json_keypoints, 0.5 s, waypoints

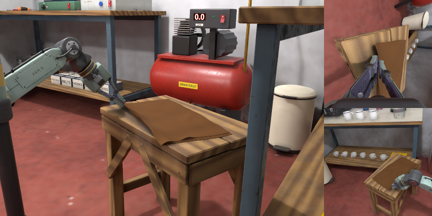R 541 -397 512, 16 -64 -75, 15 -73 66, 2. Camera -510 -348 808, 94 -18 -30, -19 -98 0
{"arm": {"points": [521.6, -320.0, 601.9, 539.0, -388.9, 504.6, 542.4, -405.1, 519.1]}}

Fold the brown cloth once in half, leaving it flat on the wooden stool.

{"arm": {"points": [515.5, -285.9, 568.9, 536.8, -378.2, 494.3, 539.5, -390.1, 513.2]}}
